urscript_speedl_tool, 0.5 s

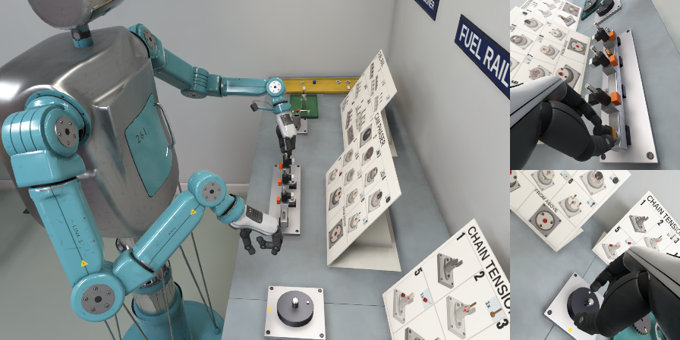R -20 681 627, 0 100 0, 100 0 -9, 22, tips 15 21 124, 15 73 125, 6 43 74. L 66 756 1148, -1 100 1, -40 -2 92, 10, tips 18 -30 124, 15 -64 125, 7 -45 62. Base. Camera 1704, -3 58 81, 100 6 0

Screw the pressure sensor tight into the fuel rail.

speedl(in_tool([0.000, 0.000, 0.000, 0.00, 0.00, 0.00]), a=5) # right
rq_move(197) # right
set_thumb([0.000, 0.000, 0.000]) # right
set_index([0.000, 0.000, 0.000]) # right
set_middle([0.000, 0.000, 0.000]) # right
speedl(in_tool([0.000, 0.000, 0.000, 0.01, 0.01, -2.00]), a=5) # left
rq_move(222) # left
set_thumb([-0.005, 0.007, -0.001]) # left
set_index([0.000, -0.003, 0.000]) # left
set_middle([-0.001, 0.006, 0.017]) # left
set_base([0.000, 0.000, 0.000])
